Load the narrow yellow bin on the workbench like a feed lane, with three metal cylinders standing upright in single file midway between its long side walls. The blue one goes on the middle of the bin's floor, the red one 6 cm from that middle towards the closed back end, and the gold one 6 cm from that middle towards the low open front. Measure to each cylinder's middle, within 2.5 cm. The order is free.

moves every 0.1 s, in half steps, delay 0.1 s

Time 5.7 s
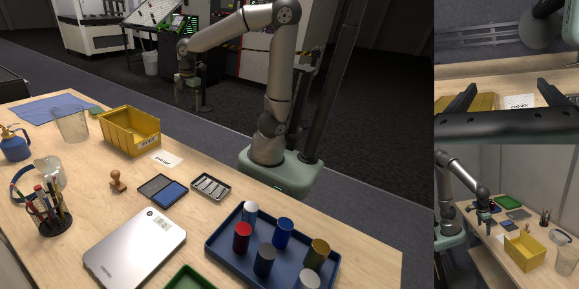C534 R472607480500600500579500439110e552514456

hold
R506500482500502500500
R514500453500508500494
R523500426500512500500
R529502408500516500497
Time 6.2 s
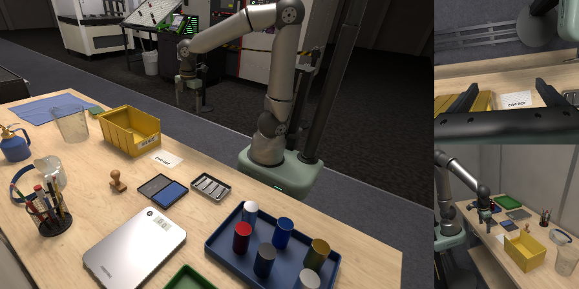C534 R474607470500600500576500434104e557514458

R533502400500522500500
R534500396499524498496
R536500394499526498500
R540500399500528500496
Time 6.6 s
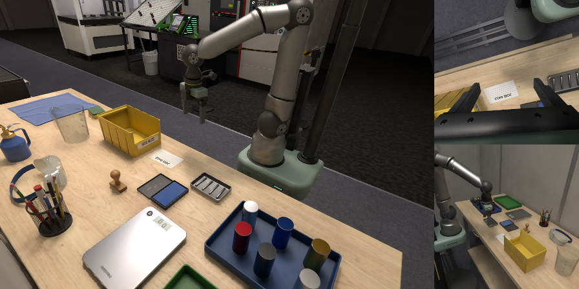C534 R482608447501600501562500422097e564514461

R541502401498530501500
R543504399497532500497
R544502401499534498500
R547498401499534498496
